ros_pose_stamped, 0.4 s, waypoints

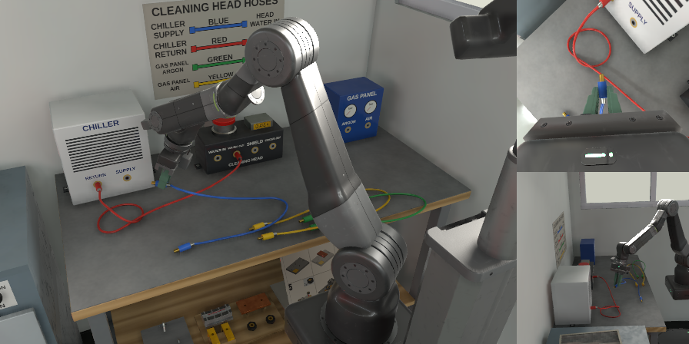R 569 283 120, 22 30 -93, 80 -59 0, 14. Base. Camera -444 474 802, 76 -35 -54, -42 -91 0
pose: {position: {x: 0.5694, y: 0.2830, z: 0.1197}, orientation: {x: -0.877, y: -0.442, z: -0.168, w: 0.086}}
gripper: {position: 0.0144}
base: {forward: 0.0000, left: 0.0000, turn_left: 0.000}

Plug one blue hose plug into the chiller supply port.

pose: {position: {x: 0.6153, y: 0.3063, z: 0.1231}, orientation: {x: -0.932, y: -0.309, z: -0.181, w: 0.060}}
gripper: {position: 0.0004}
base: {forward: 0.0001, left: 0.0000, turn_left: 0.000}
